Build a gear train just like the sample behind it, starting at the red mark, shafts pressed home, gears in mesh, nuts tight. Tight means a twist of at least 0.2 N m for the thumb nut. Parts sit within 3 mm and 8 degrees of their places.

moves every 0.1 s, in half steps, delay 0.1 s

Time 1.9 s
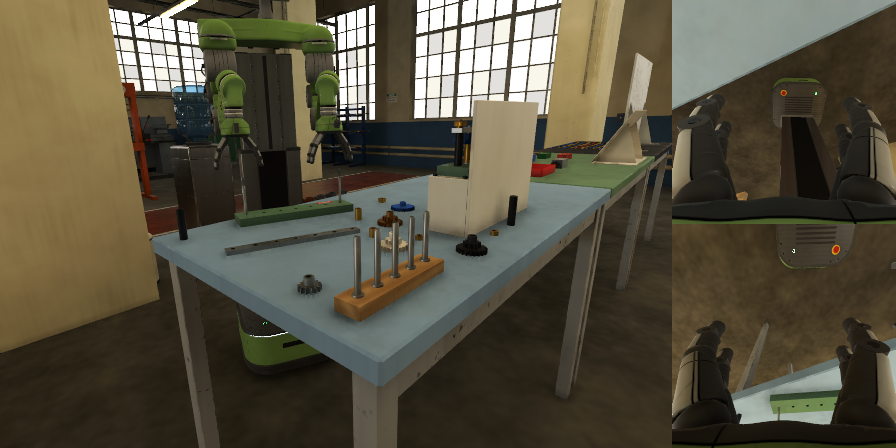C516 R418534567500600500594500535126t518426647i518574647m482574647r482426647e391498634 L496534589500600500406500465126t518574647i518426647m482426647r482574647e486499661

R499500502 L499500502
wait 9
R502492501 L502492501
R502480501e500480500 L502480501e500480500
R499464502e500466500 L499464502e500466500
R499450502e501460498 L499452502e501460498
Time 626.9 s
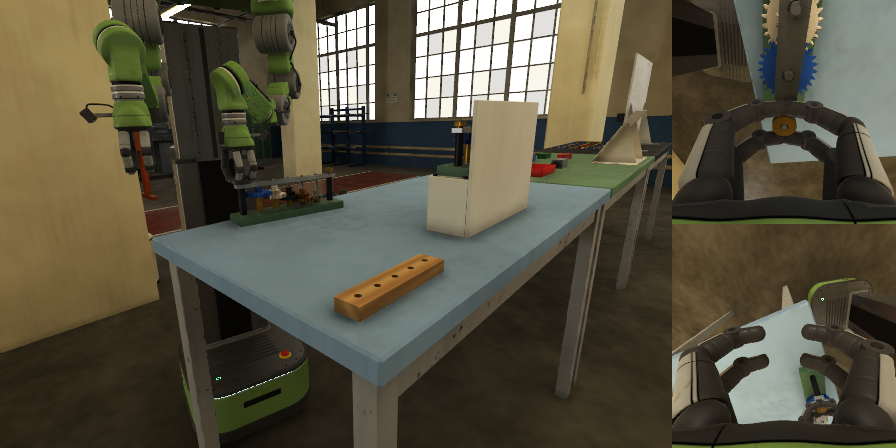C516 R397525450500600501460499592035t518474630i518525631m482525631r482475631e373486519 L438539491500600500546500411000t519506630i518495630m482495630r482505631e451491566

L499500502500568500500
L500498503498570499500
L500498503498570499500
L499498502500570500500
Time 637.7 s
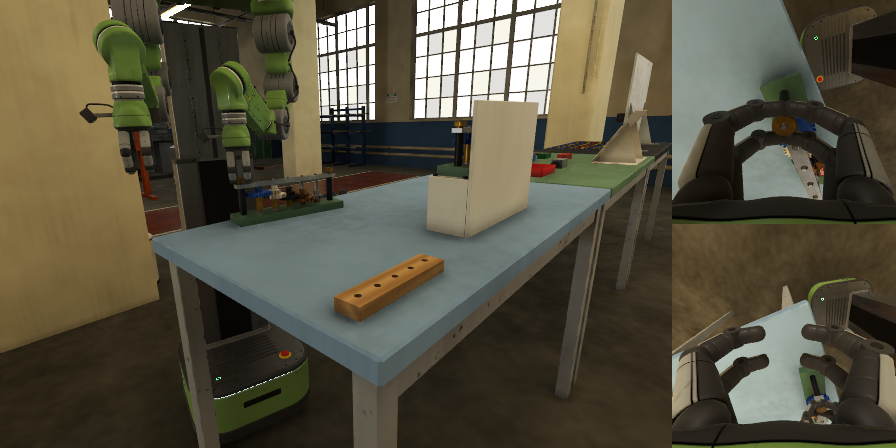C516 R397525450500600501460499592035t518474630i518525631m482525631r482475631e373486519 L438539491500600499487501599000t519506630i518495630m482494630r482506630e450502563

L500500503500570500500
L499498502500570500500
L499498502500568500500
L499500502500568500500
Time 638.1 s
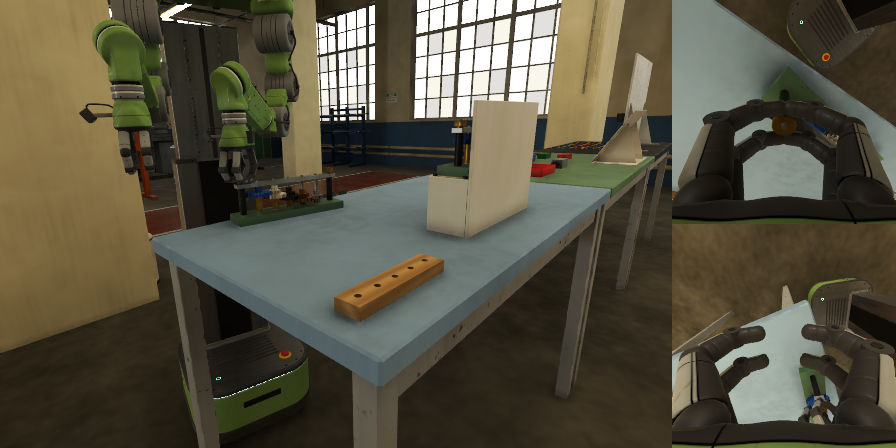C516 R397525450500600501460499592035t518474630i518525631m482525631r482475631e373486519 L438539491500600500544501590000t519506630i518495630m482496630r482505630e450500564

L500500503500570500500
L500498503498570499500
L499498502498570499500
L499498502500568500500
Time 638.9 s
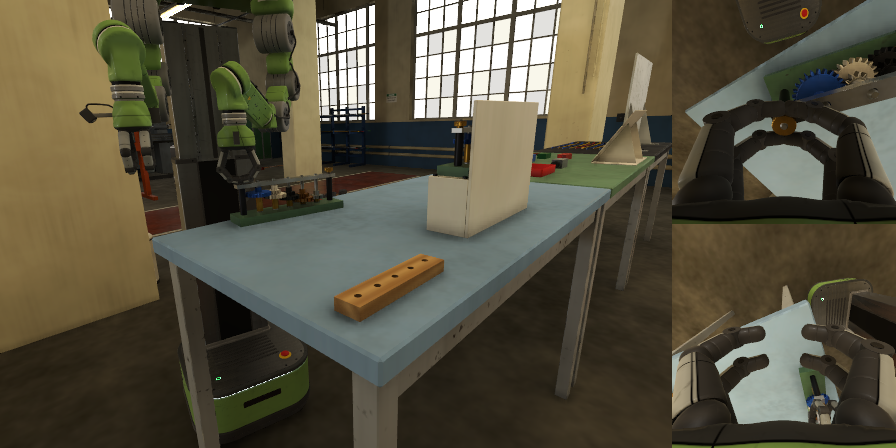C516 R397525450500600501460499592035t518474630i518525631m482525631r482475631e373486519 L438539491499600500600501508000t519506630i518495630m482496630r482505630e451496565

L500498503498570499500
L500498503500570500500
L502500501500568500500
L500498503500568500500
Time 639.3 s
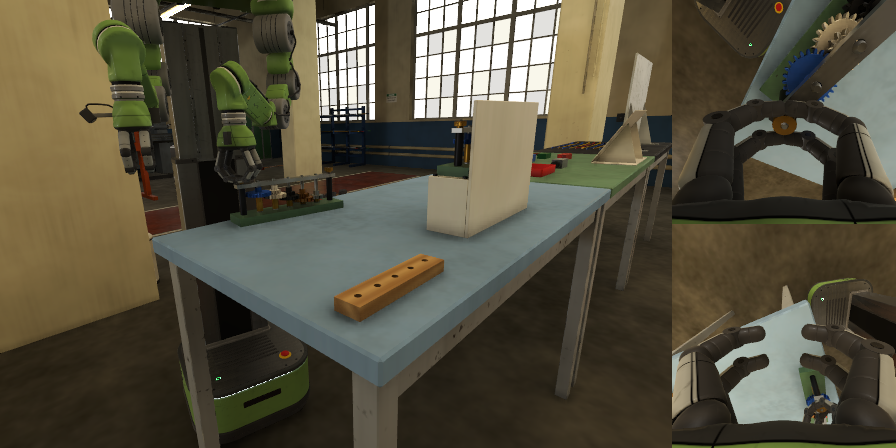C516 R397525450500600501460500592035t518474630i518525631m482525631r482475631e373486519 L438539491499600500593500463000t519506630i518495630m482496630r482505630e451494565

L500498503500570500500
L502498501498570499500
L502498501498570499500
L502498501500568500500
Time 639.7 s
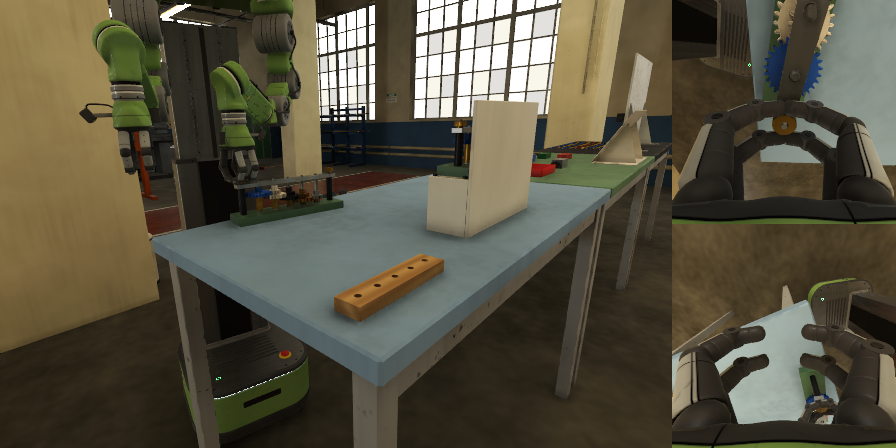C516 R397525450500600501460500592035t518474630i518525631m482525631r482475631e373486519 L438539491500600500557500418000t519506630i518495630m482496630r482505630e451491566

L502498501500568500500
L500498500500570500500
L499498502500570500500
L500498503500570500500
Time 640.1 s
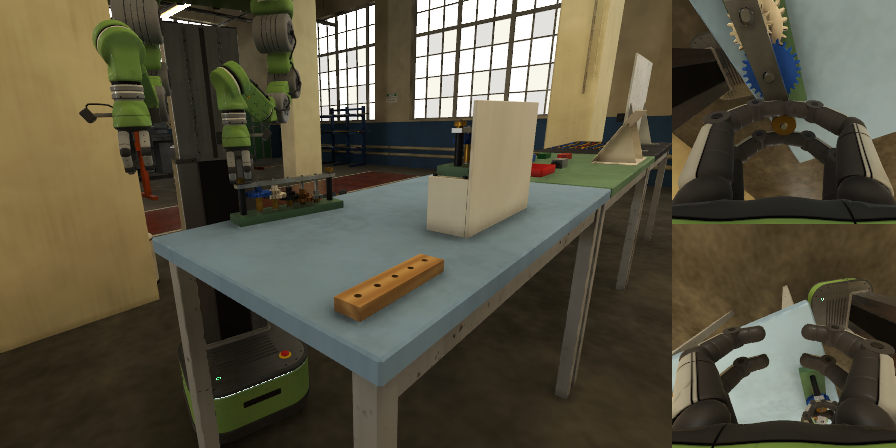C516 R397525450500600501460500592035t518474630i518525631m482525631r482475631e373486519 L438539491500600500509500400000t519506630i518495630m482496630r482505630e451489566

L500498503500570500500
L499500502500570500500
L500500500498568499500
L500498503498568499500
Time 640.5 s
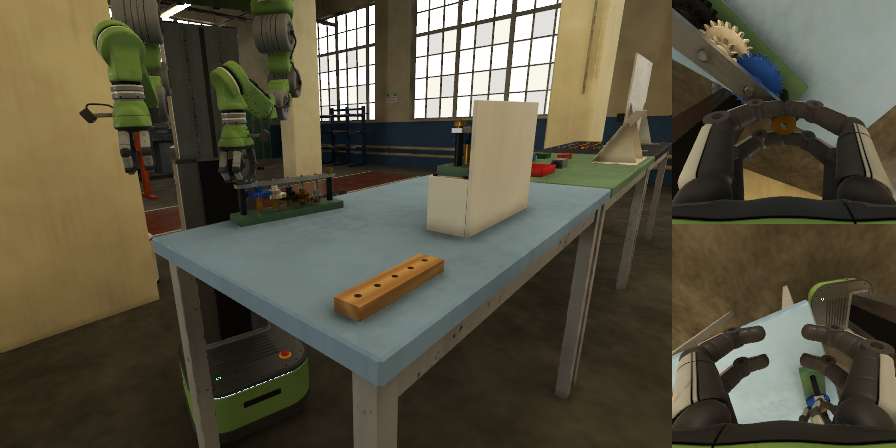C516 R397525450500600501460499592035t518474630i518525631m482525631r482475631e373486519 L438539491500600500464501407000t519506630i518495630m482496630r482505630e451487567

L500498503500570500500
L500500500500570500500e501498498
L500500500500570500500
L500498503500570500500e500500500
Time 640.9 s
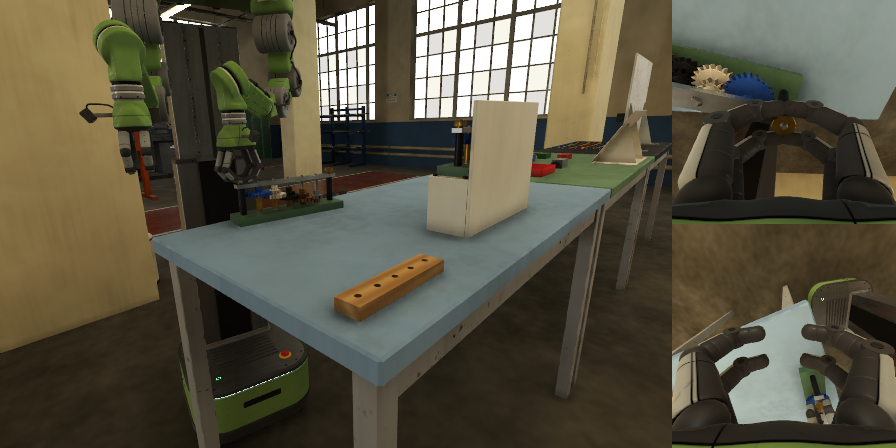C516 R397525450500600501460499592035t518474630i518525631m482525631r482475631e373486519 L438539491500600500418500442000t519506630i518495630m482496630r482505630e451485567

L500498503500568500500m500514491
L500498503500568500500e500500500
L500498503500570500500
L500498503500570500500
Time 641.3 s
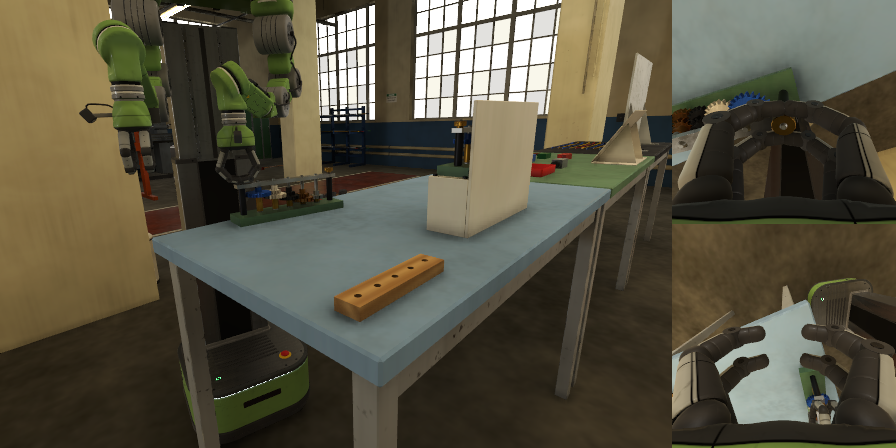C516 R397525450500600501460499592035t518474630i518525631m482525631r482475631e373486519 L438539491500600500401500490000t519506630i518495630m482496630r482505630e451485567

L499498502500568500500r500485490
L499498502500562500500
L502498501500554500500
L502498501500542500500t499492495i500514492m500512492r500487492
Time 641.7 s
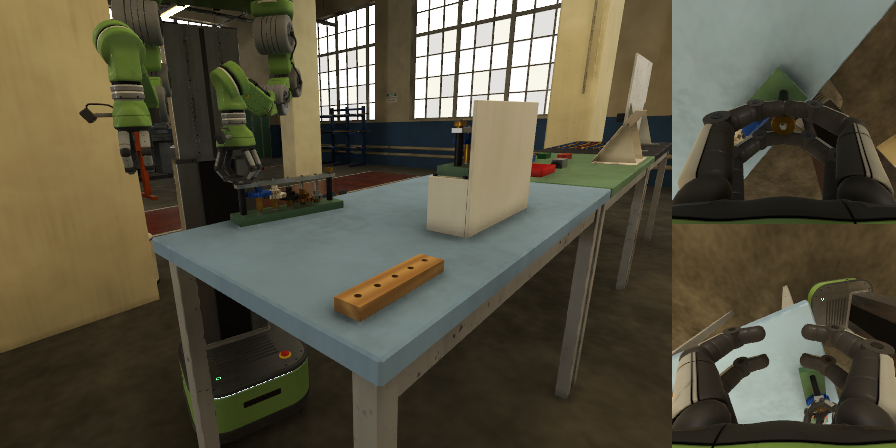C516 R397525450500600501460500592035t518474630i518525631m482525631r482475631e373486519 L438539491500600500407501536000t519506630i518495630m482496630r482505630e451483567

L499498502500530500500t499494496i500511494m500510494r500489494
L499498502500516500500
hold
Li500512493
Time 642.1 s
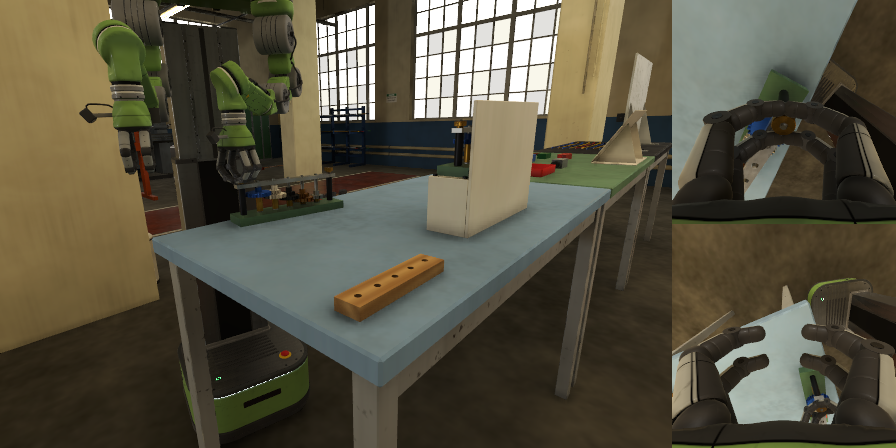C516 R397525450500600501460500592035t518474630i518525631m482525631r482475631e373486519 L438539491501600500413501549000t518506630i518495631m482496630r482505630e451482567

hold
Li500511493
Lt500498498i500506496m500505496r500494496
Lt500505500i500496499m500495499r500504499
Lt500511502i500489500m500488500r500511500
Li500489501m500488501r500512501
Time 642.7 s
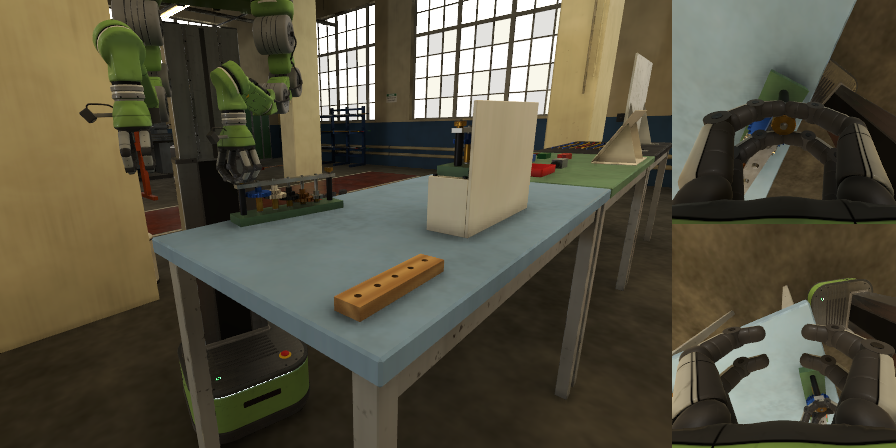C516 R397525450500600501460499592035t518474630i518525631m482525631r482475631e373486519 L438539491500600500413500548002t518510630i518492630m482492629r482508630e451482567

Lt500507500i500490501m500489501r500510501
L500500503i500495500m500495500r500505500
Li500498500m500498500
hold
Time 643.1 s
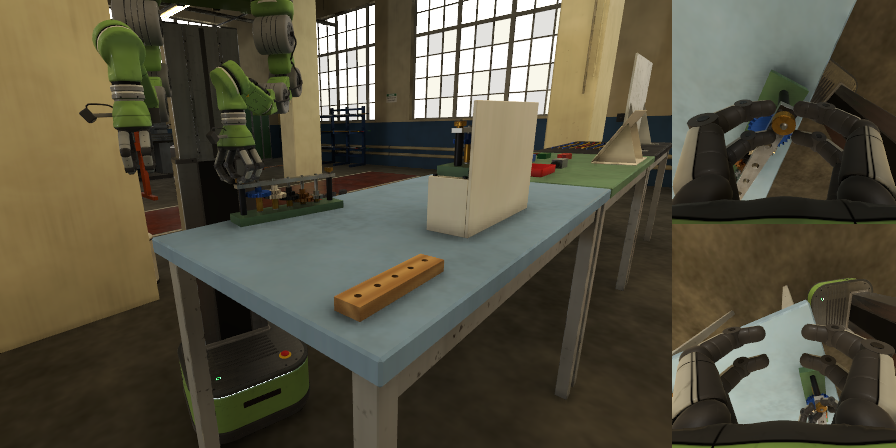C516 R397525450500600501460499592035t518474630i518525631m482525631r482475631e373486519 L438539491500600500413500549019t518517630i518483631m482483630r482517630e451482567

hold
hold
L500500503500490500500
Re500498500 L500500503500476500500e500516500
L499498502500462500500
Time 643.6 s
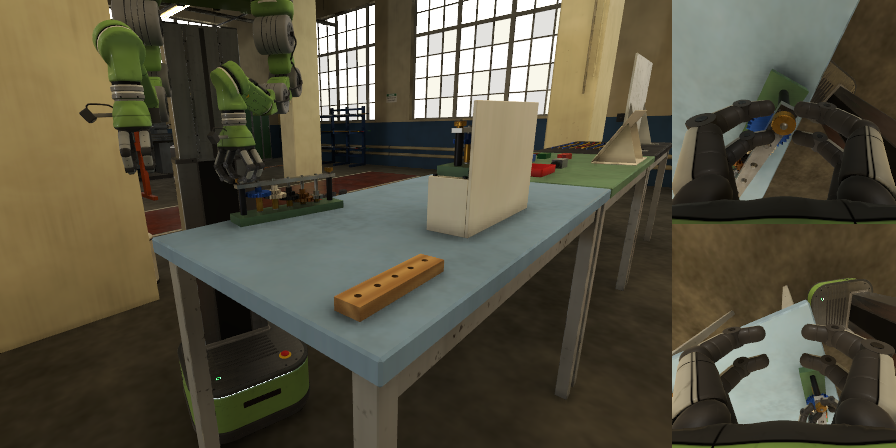C516 R397525450500600501460500592035t518474630i518525631m482525631r482475631e373486519 L438539491500600500409500541019t518517630i518483631m482482630r482517630e451484567

L499498502500452500500
L500498503500442500500
L500500503498434499500
L502500501498430499500
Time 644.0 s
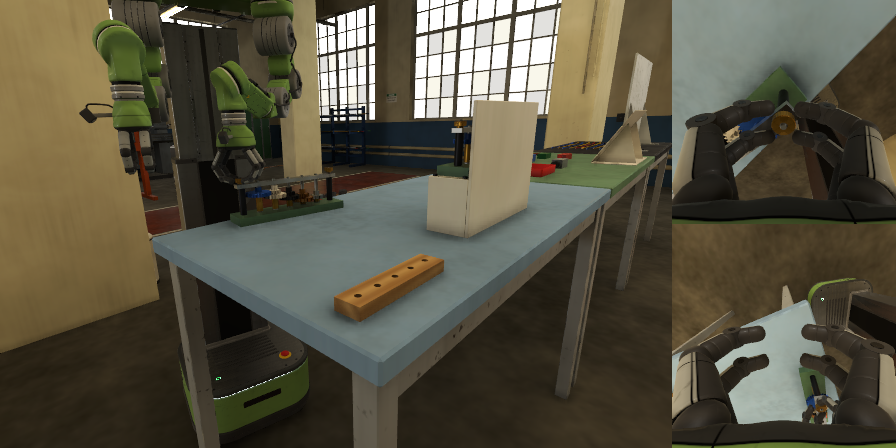C516 R397525450500600501460499592035t518474630i518525631m482525631r482475631e373486519 L438539491501600500400501500019t518517630i518483631m482482630r482517630e451486567

L500500503499432502500
L500498503499432502500
L500498503500430500500
L499500502500430500500
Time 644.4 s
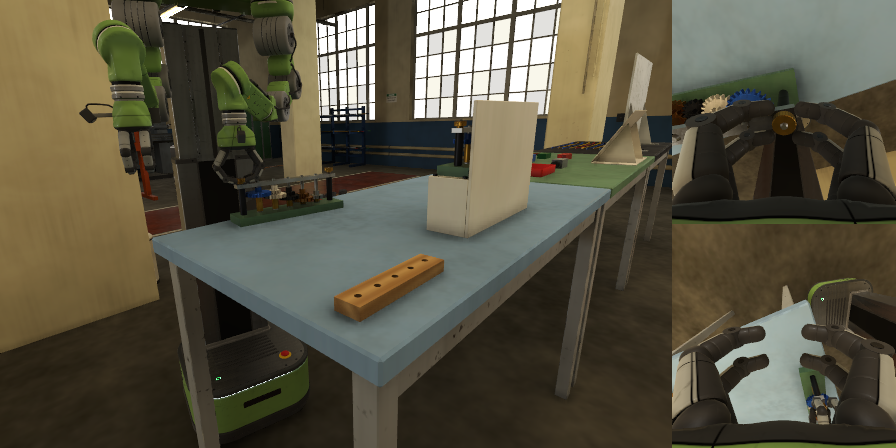C516 R397525450500600501460500592035t518474630i518525631m482525631r482475631e373486519 L438539491500600500417500445019t518517630i518483631m482482630r482517630e451489567

L499500502500432500500
L500500503500432500500
L499498502500430500500
L499498502500430500500
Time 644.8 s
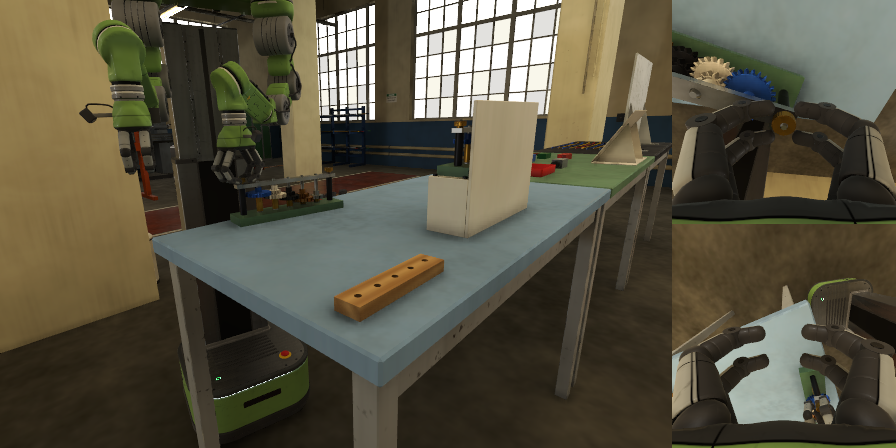C516 R397525450500600501460500592035t518474630i518525631m482525631r482475631e373486519 L438539491500600500455500411019t518517630i518483631m482482630r482517630e451492566

L500498503500432500500e500504497
L500498503500432500500
L500500503500432500500
L500500503500432500500
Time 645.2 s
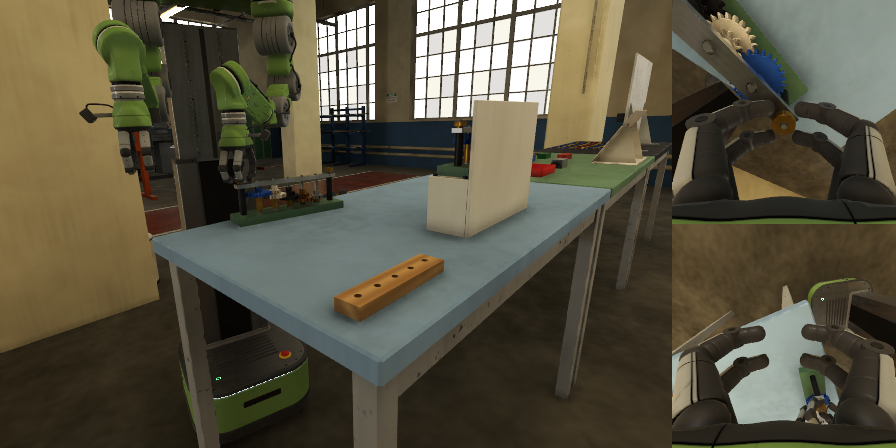C516 R397525450500600501460499592035t518474630i518525631m482525631r482475631e373486519 L438539491500600500505500400019t518517630i518483631m482482630r482517630e451494566

L500500503500430500500
L499498502500430500500
L500500500500430500500
L500500503500432500500
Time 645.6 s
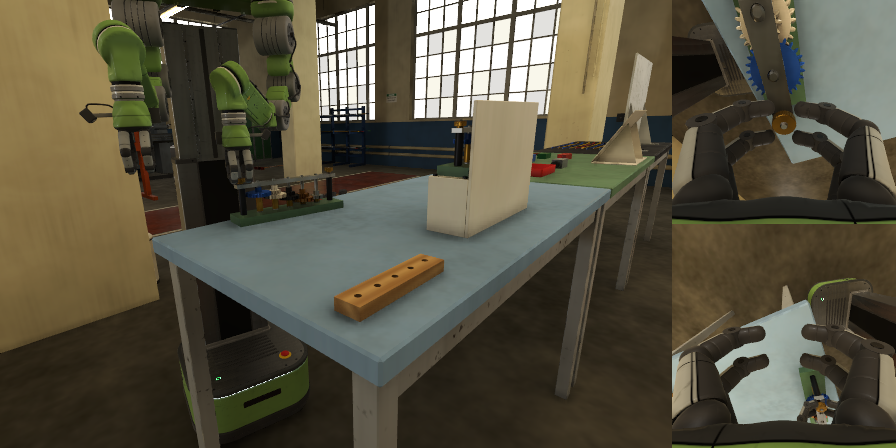C516 R397525450500600501460500592035t518474630i518525631m482525631r482475631e373486519 L438539491500600500554500416019t518517630i518483631m482482630r482517630e451496565

L500498503500432500500
L500498503500432500500
L500498503500432500500
L500500503500430500500
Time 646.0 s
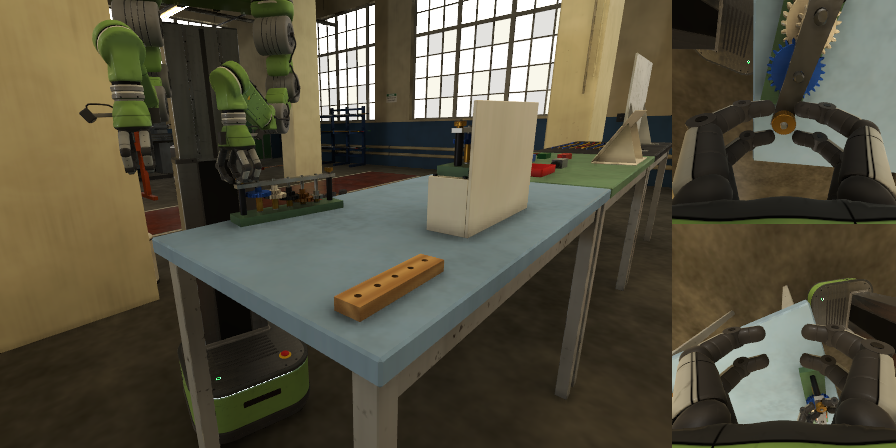C516 R397525450500600501460500592035t518474630i518525631m482525631r482475631e373486519 L439539491500600500589500454019t518517630i518483631m482482630r482518630e450499564

L499500502500430500500
L499500502499432502500e500502500
L500500503499432502500
L500500503500430500500e500496500
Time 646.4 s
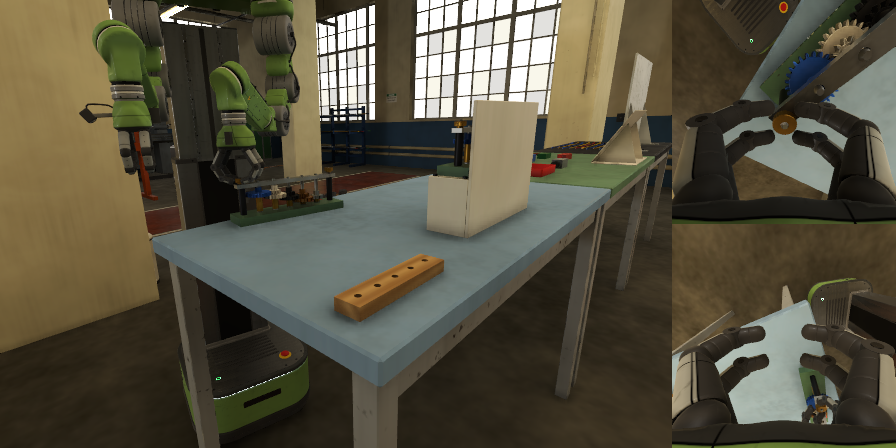C516 R397525450500600501460499592035t518474630i518525631m482525631r482475631e373486519 L438539491500600500600500504019t518517630i518483631m482482630r482517630e450500564

L500498503500430500500
Re500502500 L500498503500432500500e500498500
L502500501500432500500
L502498501500430500500
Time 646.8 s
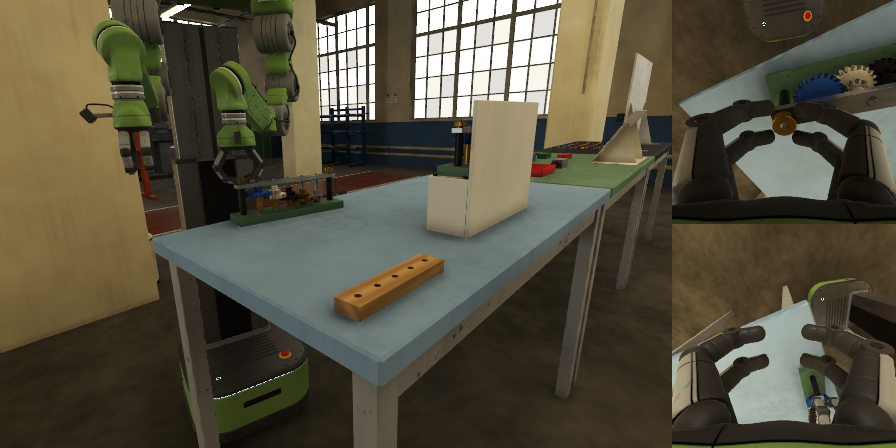C516 R397525450500600501460500592035t518474630i518525631m482525631r482475631e373486519 L438539491500600500588500547019t518517630i518483631m482482630r482517630e450500564

L500498503500430500500
L499500502500432500500
L499500502500432500500
L500498503500430500500
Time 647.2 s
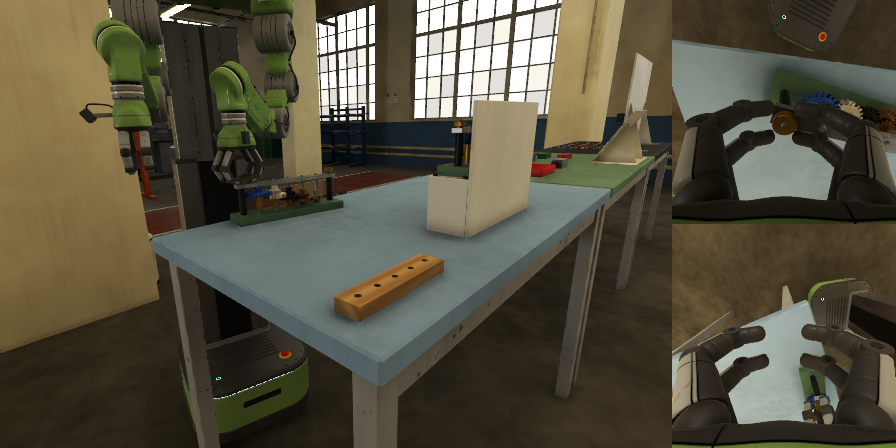C516 R397525450500600501460500592035t518474630i518525631m482525631r482475631e373486519 L438539491500600500553500585019t518517630i518483631m482482630r482518630e450502563

L500498503500430500500
L500498503500432500500
L499498502497432500500
L499500502497432500500
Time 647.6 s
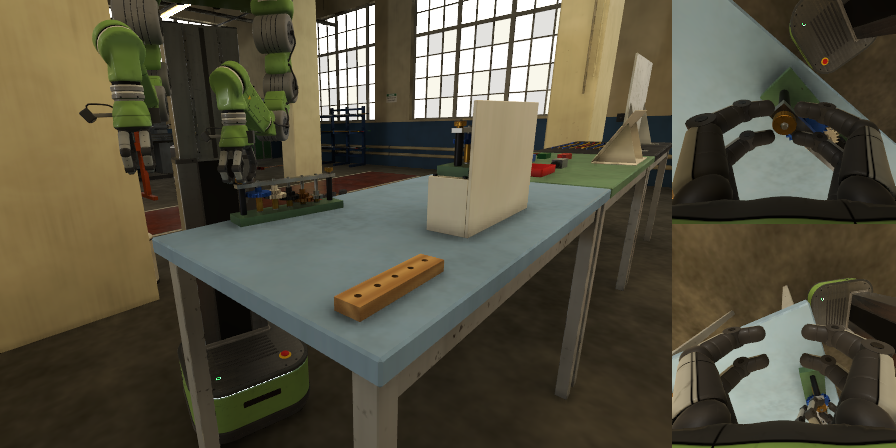C516 R397525450500600501460499592035t518474630i518525631m482525631r482475631e373486519 L438539491500600499497501600019t518517630i518483631m482482630r482517630e450504562

L500500503500430500500
L500498503502430501500
L500498503500432500500
L500500503500440500500
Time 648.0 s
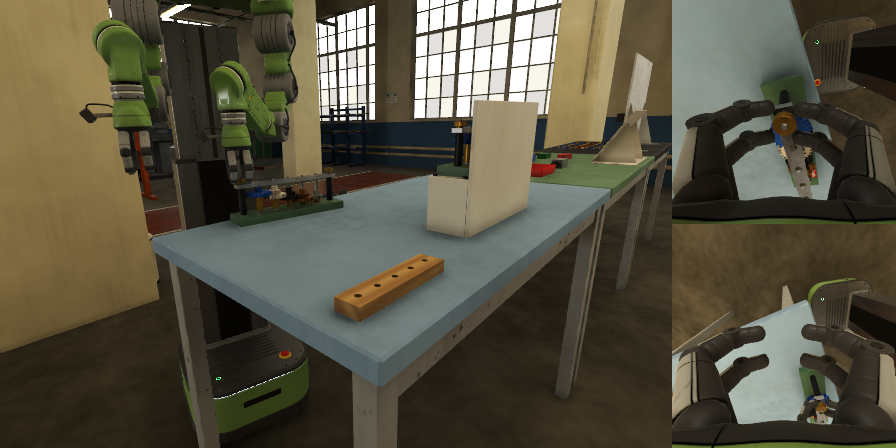C516 R397525450500600501460499592035t518474630i518525631m482525631r482475631e373486519 L438539491500600500453500588019t518517630i518483631m482482630r482517630e450504562

L500500503500448500500
L500498503500458500500
L500498503500470500500
L500500503500484500500
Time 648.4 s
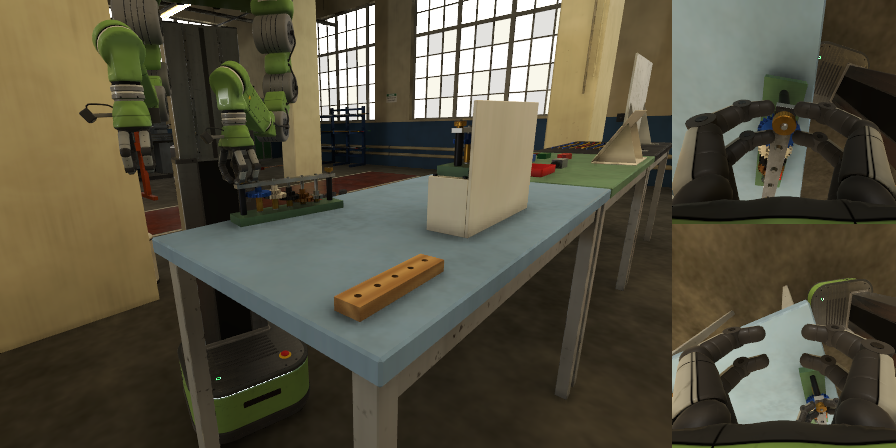C516 R397525450500600501460499592035t518474630i518525631m482525631r482475631e373486519 L438539491500600500428500569019t518517630i518483631m482482630r482517630e450504562

hold
hold
Lt500496500i500503500m500503500r500498500
Lt500494500i500505500m500505500r500496500
Lr500496500
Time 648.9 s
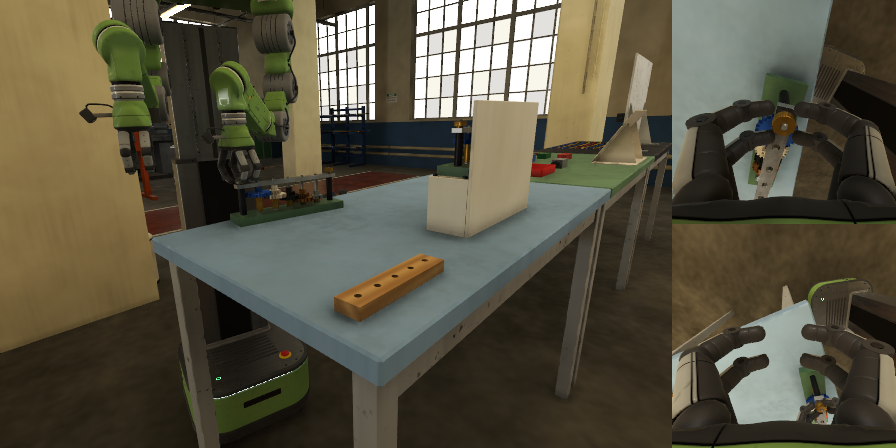C516 R397525450500600501460499592035t518474630i518525631m482525631r482475631e373486519 L438539491500600500426500567016t518516630i518484631m482484630r482517630e450504562

Lt500496500i500505499m500505500r500495500
Li500505499m500505500r500495500
Lt500498500i500505500m500505500
Lt500497500i500505500m500505500r500495500
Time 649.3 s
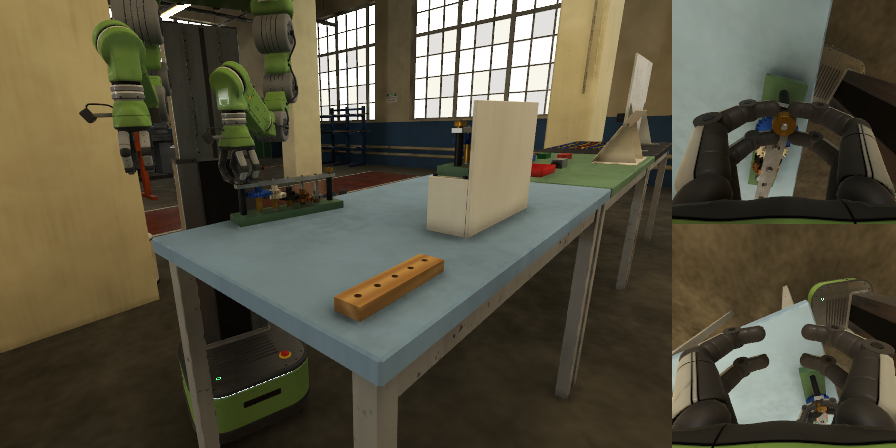C516 R397525450500600501460499592035t518474630i518525631m482525631r482475631e373486519 L438539491500600500426500567005t518511630i518490630m482489631r482511630e450504562

Lt500496500i500505500m500505500r500495500
Lt500496500i500504500m500505500
Lt500501500i500501500m500501500r500498500
Lt500499499i500503498m500503498r500497498
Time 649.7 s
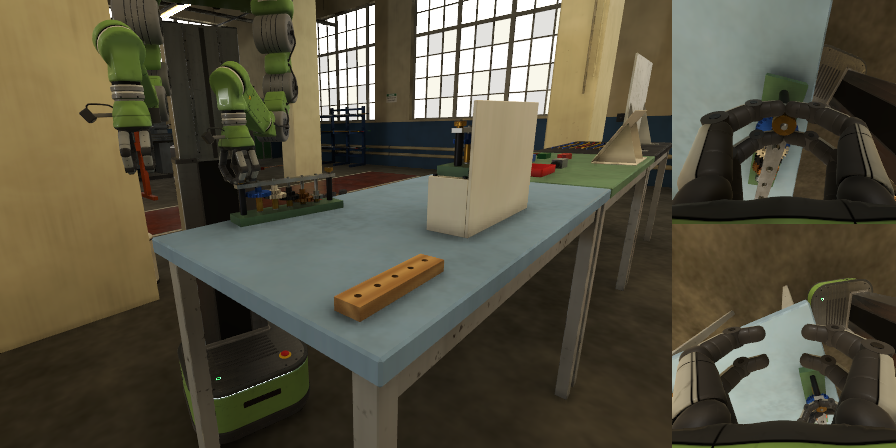C516 R397525450500600501460500592035t518474630i518525631m482525631r482475631e373486519 L438539491500600500426500567000t518509631i518494631m482493631r482508631e450504562

Lt500496497i500507496m500508495r500493496
Lt500494496i500509494m500510494r500491494
L499498502
Li500507496r500492496
L499498502498510499500r500493496
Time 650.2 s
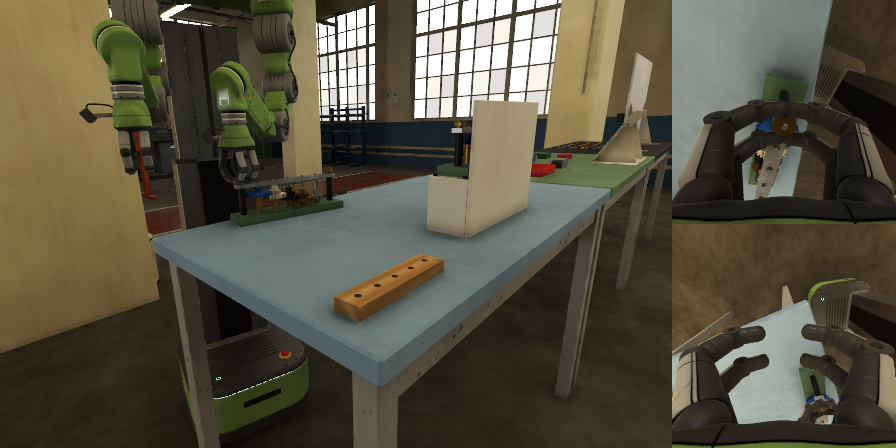C516 R397525450500600501460499592035t518474630i518525631m482525631r482475631e373486519 L438539491500600500426500567000t518507630i518496629m482494630r482506630e450504562

L499498502498524499500
L499498502500538500500
L499498502500548500500
L500498503500556500500
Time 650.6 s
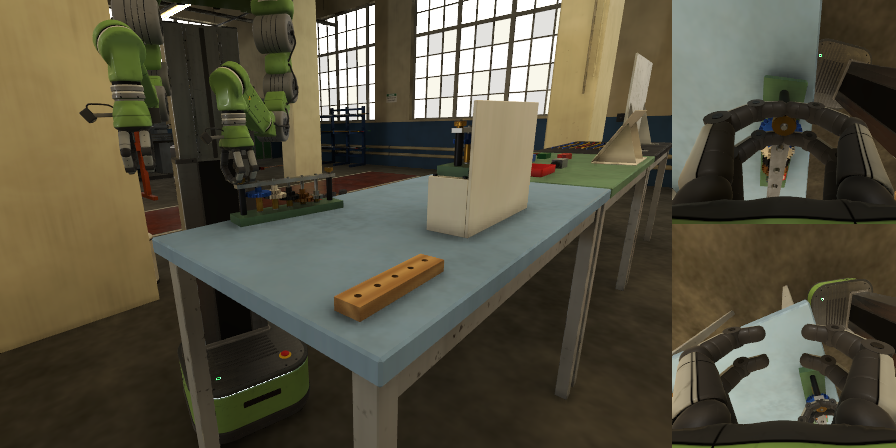C516 R397525450500600501460500592035t518474630i518525631m482525631r482475631e373486519 L438539491501600500442501581000t518507630i518496630m482495630r482506630e450504562

L500498503500562500500
L499500502500564500500
L499500502500564500500
L500498503500564500500
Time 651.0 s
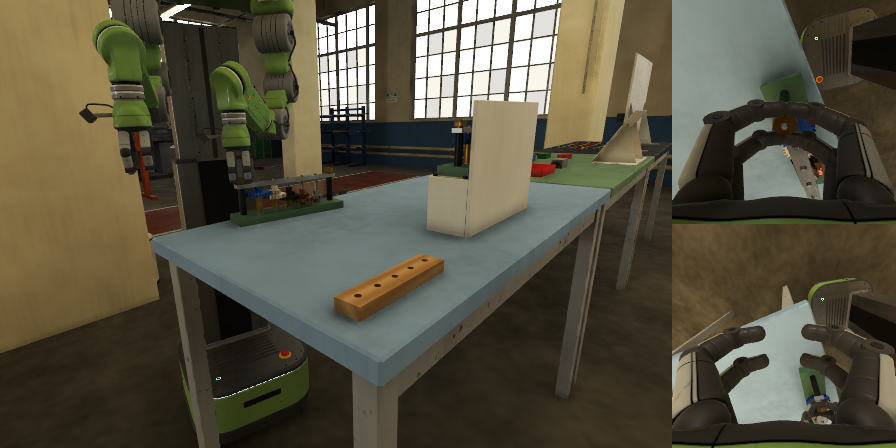C516 R397525450500600501460499592035t518474630i518525631m482525631r482475631e373486519 L438539491500600499490501600000t518507630i518496630m482496630r482506630e450502563

L499498502500564500500
L499498502500562500500
L499498502500564500500
L500498503500564500500
